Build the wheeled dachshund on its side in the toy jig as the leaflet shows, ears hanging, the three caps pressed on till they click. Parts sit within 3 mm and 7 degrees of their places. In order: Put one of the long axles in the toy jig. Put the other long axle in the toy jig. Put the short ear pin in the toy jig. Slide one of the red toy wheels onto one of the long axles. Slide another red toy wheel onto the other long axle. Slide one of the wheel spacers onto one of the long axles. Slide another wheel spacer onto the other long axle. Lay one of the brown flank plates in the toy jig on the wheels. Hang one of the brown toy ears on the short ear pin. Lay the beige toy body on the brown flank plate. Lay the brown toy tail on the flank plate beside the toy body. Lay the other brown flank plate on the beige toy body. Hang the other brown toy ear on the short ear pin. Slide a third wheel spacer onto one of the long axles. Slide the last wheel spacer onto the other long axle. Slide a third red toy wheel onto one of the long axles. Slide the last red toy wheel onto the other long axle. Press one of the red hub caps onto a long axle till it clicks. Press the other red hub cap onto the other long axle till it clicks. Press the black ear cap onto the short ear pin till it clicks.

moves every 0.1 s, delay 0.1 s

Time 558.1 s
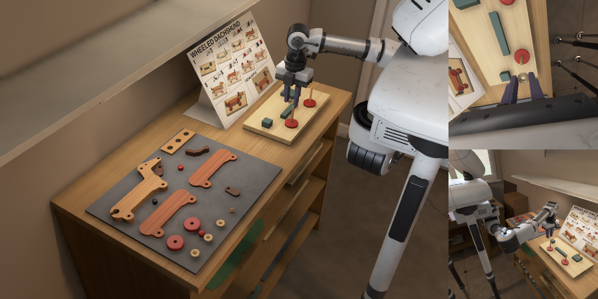C540 R550711559500600500584500445023e635665531

R502512503
R499510498
R499506499
hold
hold
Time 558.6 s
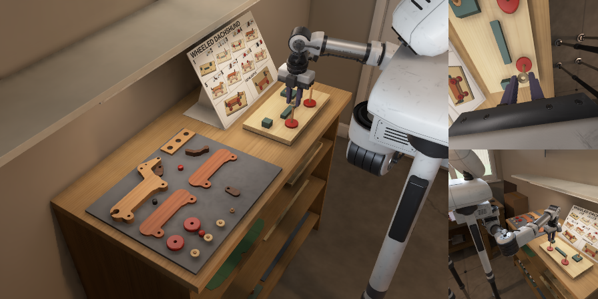C540 R551716561500600500583500445023e636667531

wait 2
R500504499
R501508499
R501509500
R500507501
R500507500
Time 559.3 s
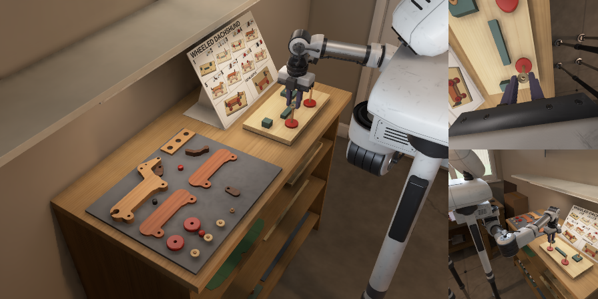C540 R551719561500600500583500445023e636669531

R501509500
R501515500
R501522500
R500527500
R500526500
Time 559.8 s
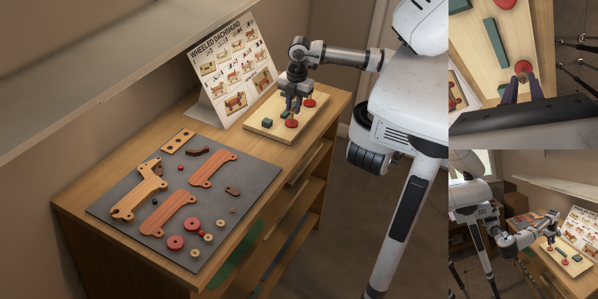C540 R551725561500600500583500445023e637672532

R500520499
R500514499e501509500
R500508500e501507500
R500504501e501506500
R501501501e500502500
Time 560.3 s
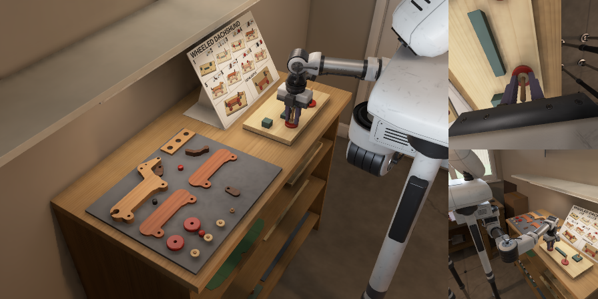C540 R551734560500600500583500445023e637677532

R501501500
hold
hold
R500501500500500500514
R500501500500500500511
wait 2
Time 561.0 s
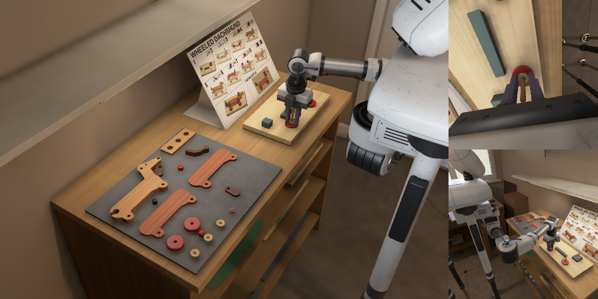C540 R552734561499600500583501445027e638678532

hold
hold
R500497500
R500491499
R501481499
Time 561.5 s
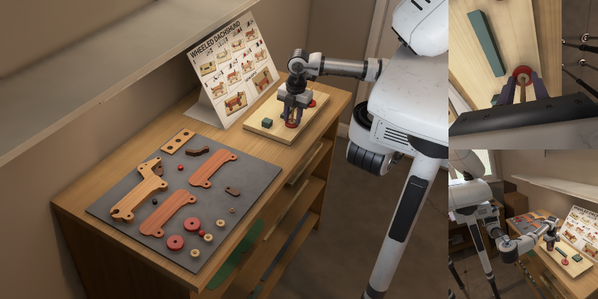C540 R552733561500600500583501445034e638677532

R501469499
R499462496
R494463490
R487472478
R479484465
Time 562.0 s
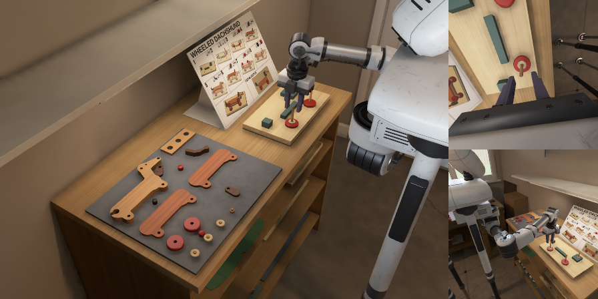C540 R550718558500600501583501445034e637670531

R473495453499500499504
R469502446
R467506443
R468507441
R468507440
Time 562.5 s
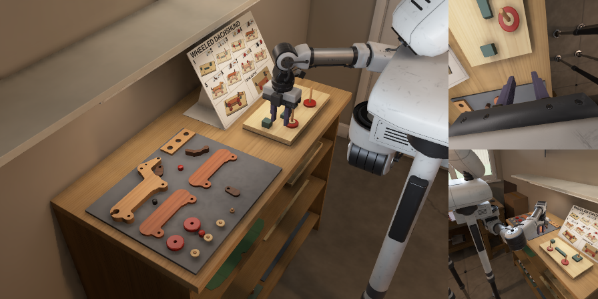C540 R536717533501600500583500445038e627665536

R466506439500500501500
R465506438
R466507439
R467507440
R468506441
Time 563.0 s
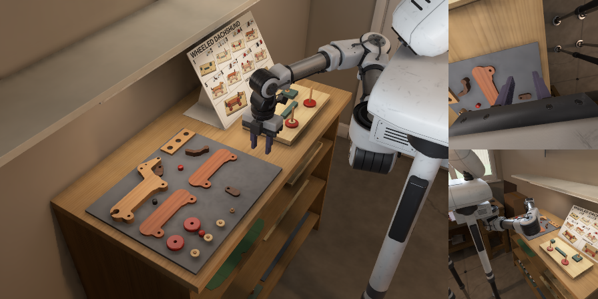C540 R517720499500600501583500445038e595658545

R468505441
R468506442
R468507444
R467508445
R469508446
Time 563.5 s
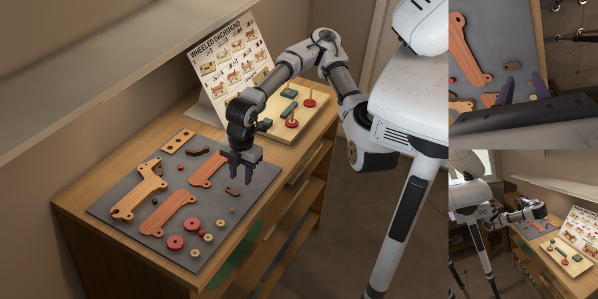C540 R502723473500600501583500445038e565654542

R472507448
R477507456
R482510467
R488514481
R494516492
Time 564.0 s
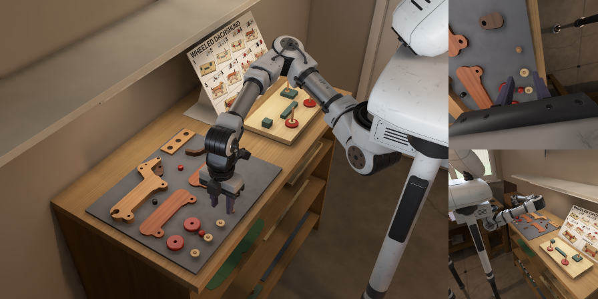C540 R490729451500600500583500445038e534654528

R498515499
R500510501
R500505501
hold
hold
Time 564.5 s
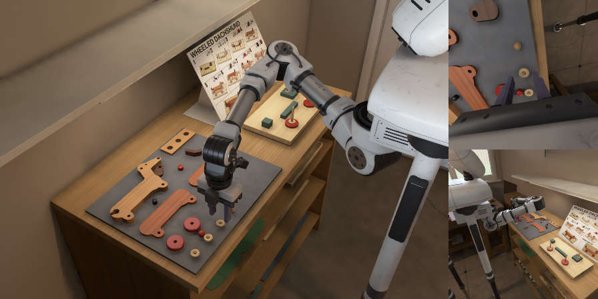C540 R489733451500600500583500445038e533656528

hold
R500504500
R500508499
R500510498
R500510498
R500510499
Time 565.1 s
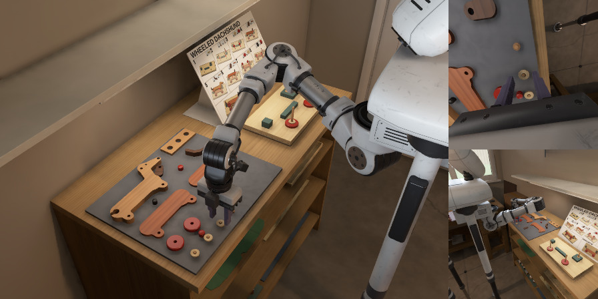C540 R489737450500600500583500445038e532658528

R501510499
R501508499
R500505500
hold
hold
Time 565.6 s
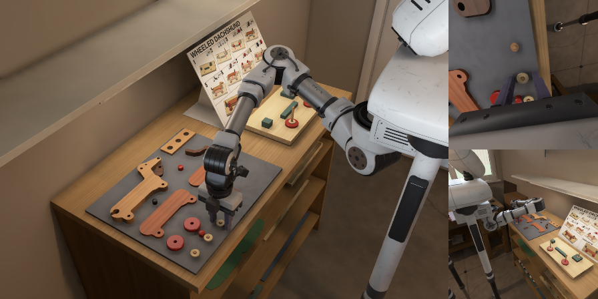C540 R489740450500600500583500445038e531660527

R500500500500500500475
hold
hold
hold
hold
hold
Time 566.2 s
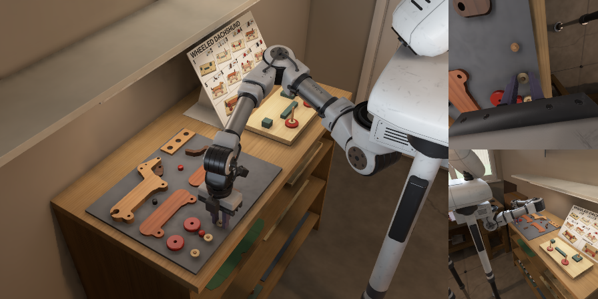C540 R489740450500600500583500445023e531660527

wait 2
R500497500
R500494500
R500489501
R501485502
R505480509e513494508
R511477519
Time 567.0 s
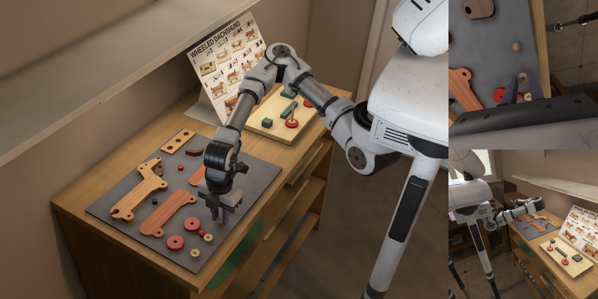C540 R490735451500600500583500445023e534657529

R520480536
R528486549
R534490557
R536491559
R535490560
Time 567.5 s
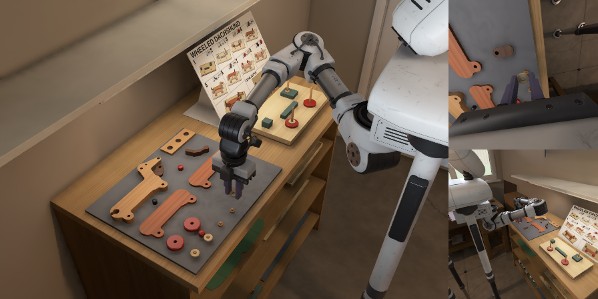C540 R500727469499600500583501445023e556655540

R534490560
R534491561
R534493562
R535492562
R534489562
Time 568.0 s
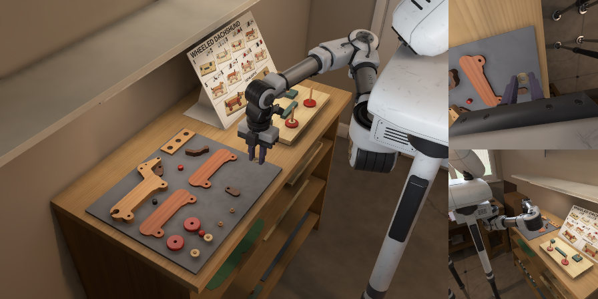C540 R520722503499600500583500445023e604658543

R534489562
R535490561
R536491561
R536492561
R534492561
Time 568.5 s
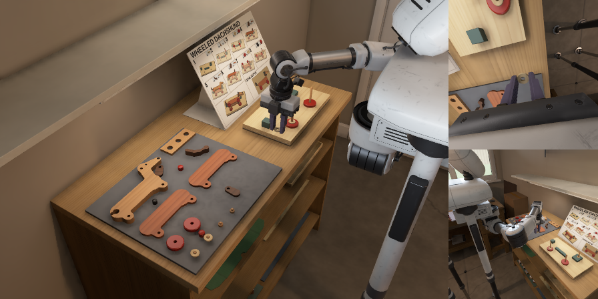C540 R536718530499600500584500445023e627662536

R532493561
R532493561
R534494561
R533492561
R532491560
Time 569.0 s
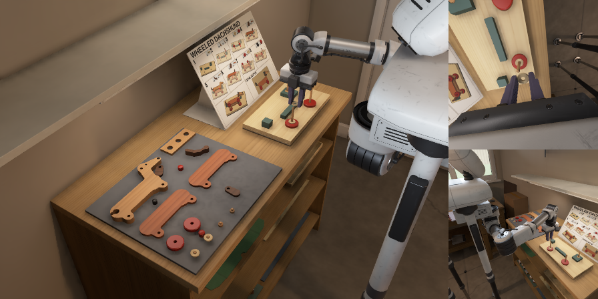C540 R554714560499600500584500445023e639665529

R530493557
R528497552
R523503543
R517508532
R508513518
